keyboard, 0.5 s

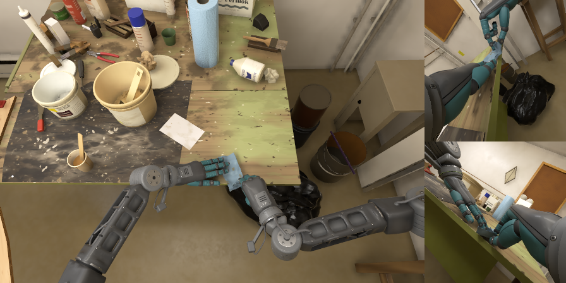R 67 763 244, -24 78 58, -30 -63 72, 0, tips 16 39 124, 17 52 125, 6 45 63, -10 43 56. L -70 820 274, 16 97 17, -93 20 -31, 30, tips 56 -103 75, 27 -143 97, 4 -154 102, -17 -143 101. Base. Camera 1587, -3 89 46, 100 4 0

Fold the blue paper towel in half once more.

R> a6 r15 w15 k14 l6 L> x15 middle 0 1 0
